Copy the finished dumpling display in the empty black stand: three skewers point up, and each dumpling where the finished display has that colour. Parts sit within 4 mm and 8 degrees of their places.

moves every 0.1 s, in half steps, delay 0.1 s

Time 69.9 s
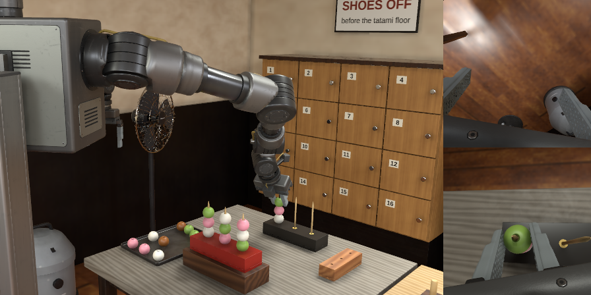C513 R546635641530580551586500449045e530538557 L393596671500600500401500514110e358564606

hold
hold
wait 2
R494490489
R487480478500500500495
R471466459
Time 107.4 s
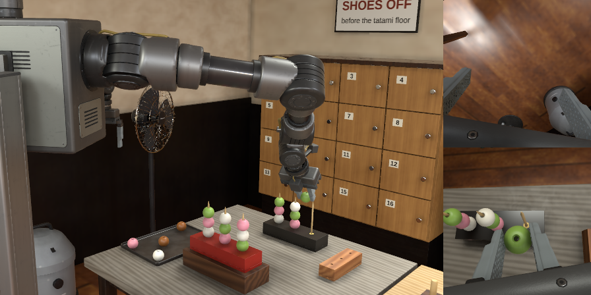C513 R564621611531580552586500449031e542524526 L394596671500600500401500514110e358564606

hold
hold
R504500506
R510500514
R517502528
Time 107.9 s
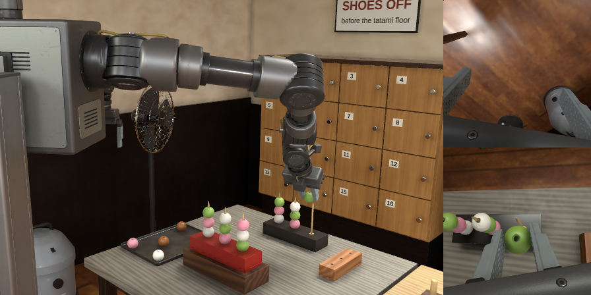C513 R566620611531580552586500449031e542524527 L393596671500600500401500514110e358564606

R522504536
R517510528
R510514514
R503516503
R501516498
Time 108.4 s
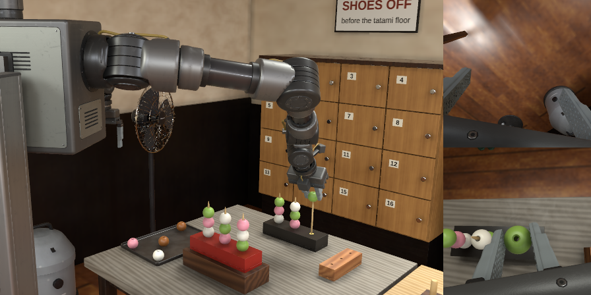C513 R570623618531580552586500449031e540527534 L393596671500600500401500514110e358564606

hold
R498504499
hold
hold
R499512502
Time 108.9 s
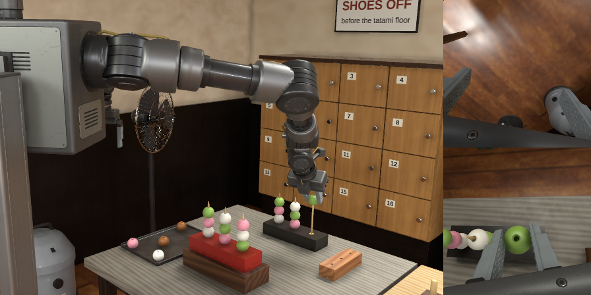C513 R570625618531580552586500449031e540528535 L393596671500600500401500514110e358564606

R499528502
R497546501
R498558499
R497566501
R500570500500500500500
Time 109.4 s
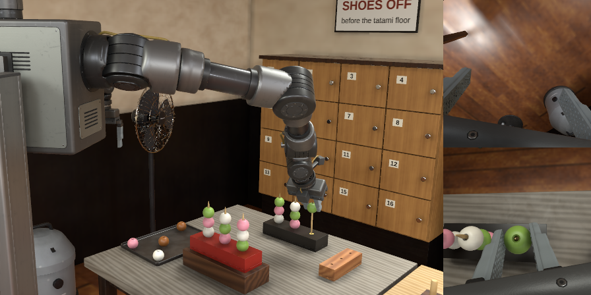C513 R570633618531580552586500449031e539533539 L393596671500600500401500514110e358564606

R500566500
R500556500
R498538499
R499520497500500500514
R498506499
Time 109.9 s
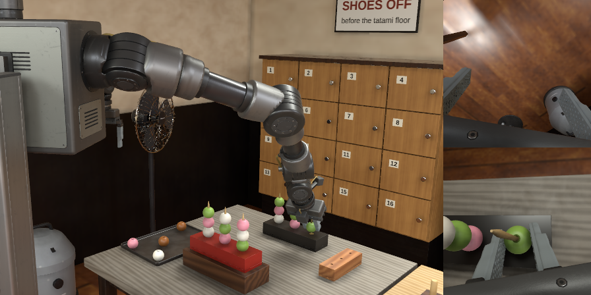C513 R570648618531580551586500449031e534544545 L393596671500600500401500514110e358564606

hold
hold
hold
hold
R495492490
R487482478500500500495
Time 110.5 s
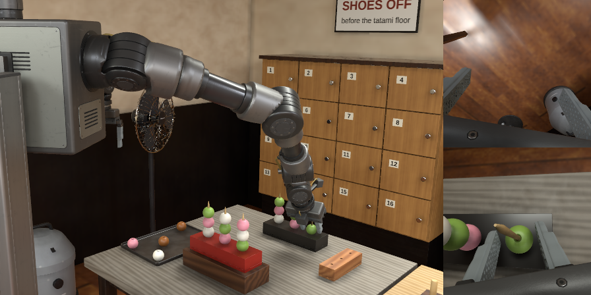C513 R570649618531580552586500449045e533545545 L393596671500600500401500514110e358564606

R470464461500498500500
R451450454500496500500
R425446467500490500500
R400452492500484500500e515460467
R384460511500480500500e508472486
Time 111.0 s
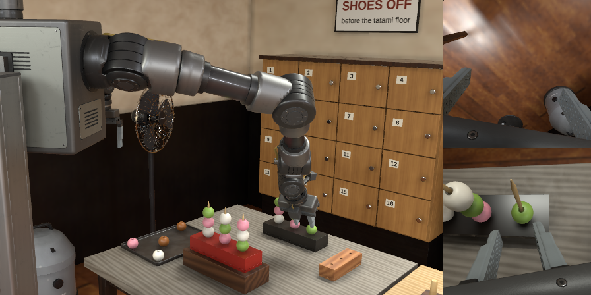C513 R560640610529580552587500451040e539535534 L394596671500600500401500514110e358564606

R379464520500478500500e503482499
R377468526500476500500
R376468528501476503500
R378472522499476502500
R379472520500476500500
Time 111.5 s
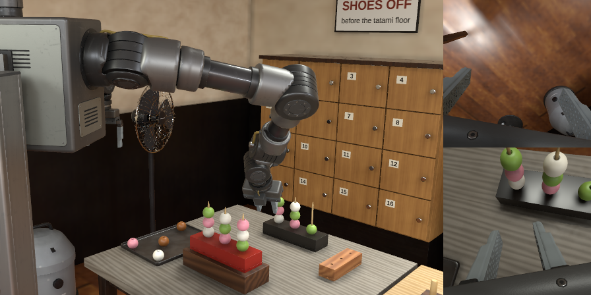C513 R531631614519580557595500468040e540531533 L393596671500600500401500514110e358563606

R376474521500476500500
R376474523500478500500e488506547
R373474518499478502500e486504554
R374474512500476500500e483508556
R375486497500474500500e481516549
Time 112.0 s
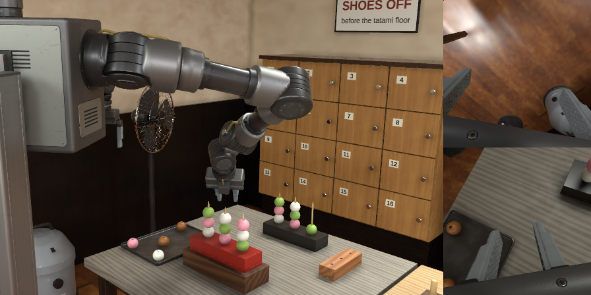C513 R499624619507580560599500488040e537532543 L393596671500600500401500514110e358564606

R377498481500474500500
R385514465499474502500
R394526453499474502500
R401540441500474500500
R405552429502476501500
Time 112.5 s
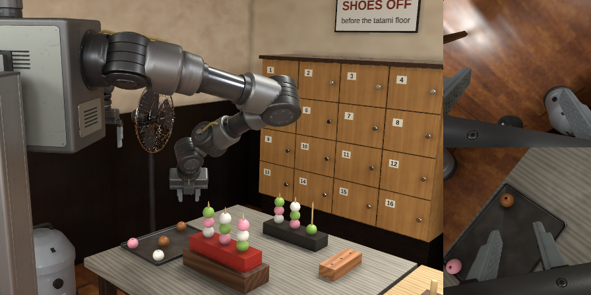C513 R470625614494580560599500510040e532540552 L393596671500600500401500514110e358564606

R412558422502478501500e472584483
R426558418500482500500
R453556420500492500500
R482552425502504501500
R503540441502510501500
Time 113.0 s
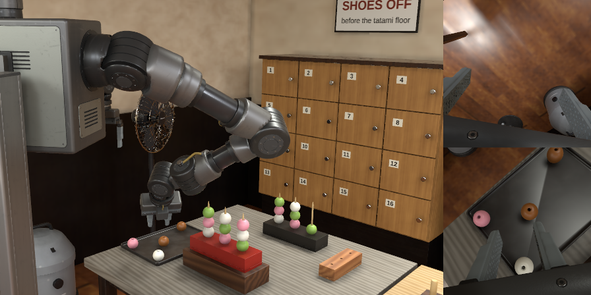C513 R450639595484580557596500526040e525560548 L393596671500600500401500514110e358564606

R514526463502510501500
R510512485
hold
hold
hold
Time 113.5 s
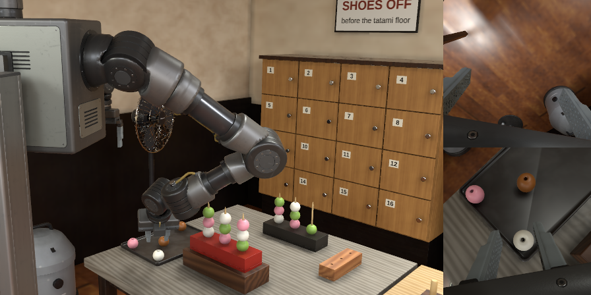C513 R451645586487580559598500521040e523568539 L393596671500600500401500514110e358564606

R500500500
R503506499
R503514499
R504526501
R502540501
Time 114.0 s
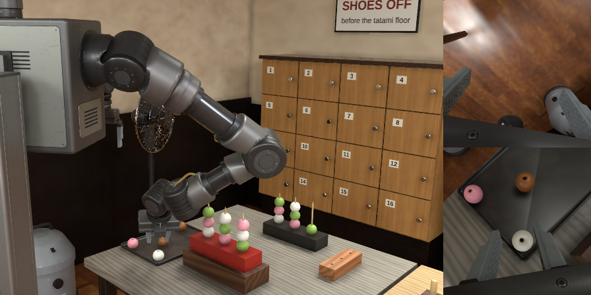C513 R452646586487580559598500521040e523568539 L393596671500600500401500514110e358564606

R502544501
R501542498
R502530501
R500520500
R498510499
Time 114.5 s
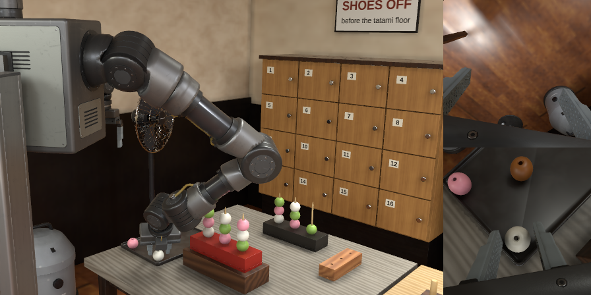C513 R452656586487580559598500521040e520571539 L393596671500600500401500514110e358564606

hold
hold
R500500500498500499484
hold
hold
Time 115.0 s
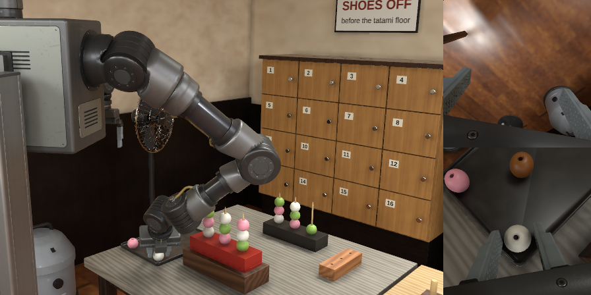C513 R452657586487580559598500521038e519572539 L393596671500600500401500514110e358564606

R500498500
R500496500
R500486500502500501492e502494505
R500472500
R503446503500502500500
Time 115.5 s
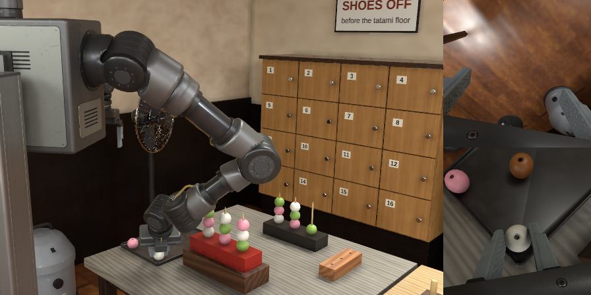C513 R452656586487580559598500521030e520571540 L393596671500600500401500514110e358564606

R510422506
R530404511500506500500
R551398513500510500500
R563400515500512500500
R566404517500514500500e553398486
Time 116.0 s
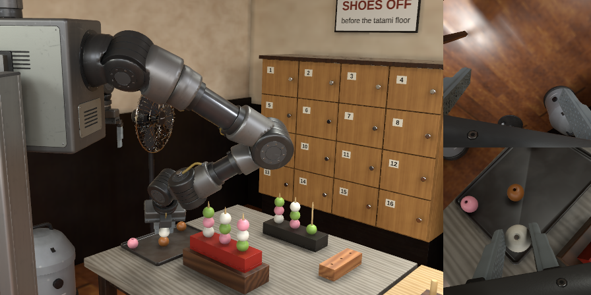C513 R458637588490580559599500517030e528560538 L393596671500600500401500514110e358564606

R569406516500514500500e549388484
R572406514500514500500e545380479
R580416514500516500500e536382469
R593426514500520500500
R606448515498522499500
